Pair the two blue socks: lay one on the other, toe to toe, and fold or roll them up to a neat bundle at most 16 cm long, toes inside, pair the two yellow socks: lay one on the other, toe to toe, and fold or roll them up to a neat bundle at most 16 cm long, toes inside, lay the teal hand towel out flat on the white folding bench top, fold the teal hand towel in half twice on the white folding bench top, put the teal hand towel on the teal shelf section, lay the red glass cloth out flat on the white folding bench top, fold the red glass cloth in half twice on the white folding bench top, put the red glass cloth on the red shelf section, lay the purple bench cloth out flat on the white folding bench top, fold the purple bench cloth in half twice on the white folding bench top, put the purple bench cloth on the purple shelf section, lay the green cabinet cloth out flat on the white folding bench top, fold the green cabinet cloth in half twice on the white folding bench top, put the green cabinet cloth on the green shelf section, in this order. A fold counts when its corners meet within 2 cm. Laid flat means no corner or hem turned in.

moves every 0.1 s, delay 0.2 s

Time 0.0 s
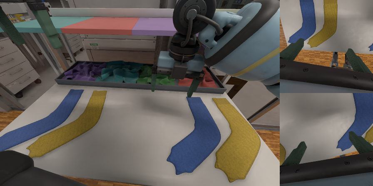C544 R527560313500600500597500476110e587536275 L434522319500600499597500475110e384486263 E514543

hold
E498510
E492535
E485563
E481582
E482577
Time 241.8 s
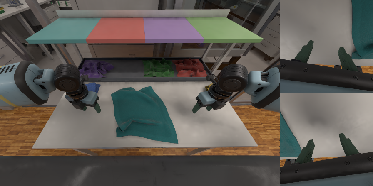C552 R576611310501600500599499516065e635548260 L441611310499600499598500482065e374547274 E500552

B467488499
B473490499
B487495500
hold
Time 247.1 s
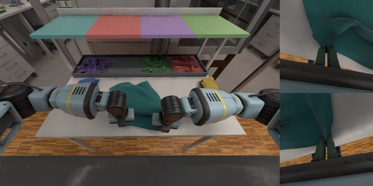C552 R528632294500600501599500488006e604567288 L480632300501600500600499510007e404564293 E500552

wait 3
R499502502 L500502501
R499497503500499500500 L500496502500501500500
R499488506501498500490 L500487504500502500500
R499478508501497500500 L499478506501502500495e499483504
R499473510501497500500e500481505 L499473506501502500500
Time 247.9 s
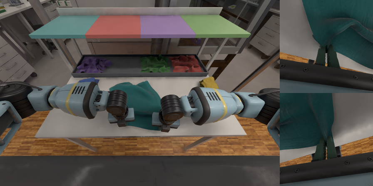C552 R528631294500600500599500489005e604566287 L480631300501600500600499509007e404564293 E500552

R499472511502497500500 L499471506501503501500
R498470514503497500500 L498470509502503501500
R498470516503497500500 L498470511503502500500
R498466519503497500500 L497466514504502500500
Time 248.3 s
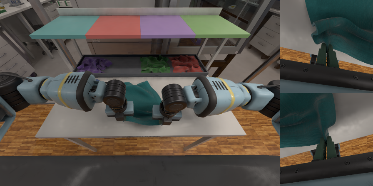C552 R528620299500600503600500493005e604560289 L479619303500600502600500505004e403556294 E500552

R497464522504497499500 L496464517504503500500
R497462524505497499500 L496463519504502500500
R497460526505498500500e495474505 L496461521505502500500
R497459526505498500500 L497460521506502501500
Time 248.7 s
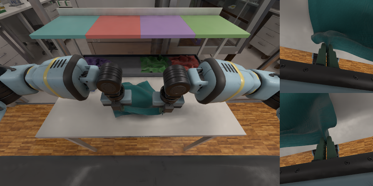C552 R526604308500600509600500498005e603552292 L478604310500600508600499501004e402549295 E500552

R497460525506498500500 L497460521506501501500e500476500
R496460525506499500500 L497460522506500500500e500475499
R496460525506500500500 L496460523506500500500
R496459525506500500500 L495459525506500500500
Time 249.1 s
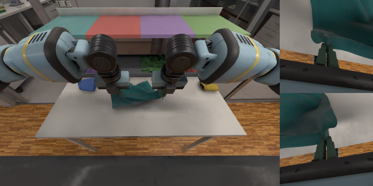C552 R525586318500599517600500500005e601541293 L476586319500599516600500500004e401539295 E500552

R496459525506500500500 L496457526506500500500
R496458526507500499500e489475501 L497457527506500500500
R495457526507500500500 L496457527507500500500
R495458525507500500500 L495459526507500500500
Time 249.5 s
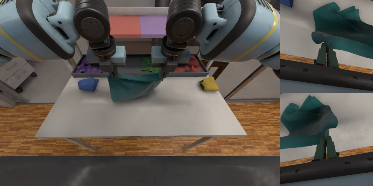C552 R524568329500597525600500500005e597532295 L475568329500597524600500500004e402529294 E500552

R495460523507500500500 L494460525507501501500
R495460521508500500500 L495460522508501501500
R494462519508500500500 L495462517508500500500e503480495
R494463517509500500500 L494462514508499500500
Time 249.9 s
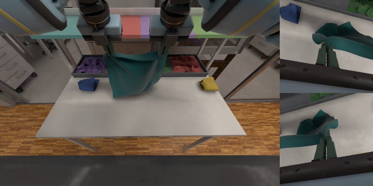C552 R521551340500594535600500500005e591523295 L473550341500594534600500499004e404522293 E500552

R493461516510499500500 L492461513509500500500
R492462515511498500500e489480496 L492462512510499501500
R491460516512498501500e490480495 L491460511510499501500
R491461515512498501500e490482495 L491460510511499501500
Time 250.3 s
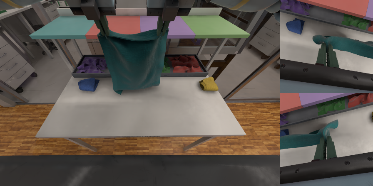C552 R518534347500588547600500501005e586515295 L470534347500589546600500500004e405514291 E500552

R490461514512497501500 L490460510511498501500
R490463513512497500500 L490463509510498501500
R490465512512497500500 L491466508510498501500
R491471511511497501500 L492471507509499501500
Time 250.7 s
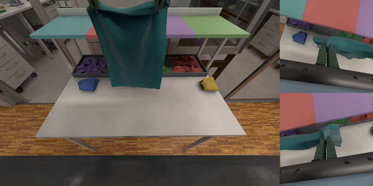C552 R514517354497579561600500504004e581507293 L466516351497581559600501503004e405507288 E500552

R493476509509497501500 L493476506507499501500e500489493
R495483506506498500500 L495483505505499501500
R497488504504499500500 L496489503504499501500
R498494501
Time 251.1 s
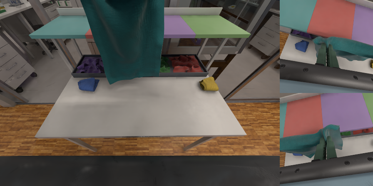C552 R511505358494570572600500508004e577502291 L462504354495574567600502505004e406502285 E500552

L499499500
R500500500501500500500 L500500500
hold
hold
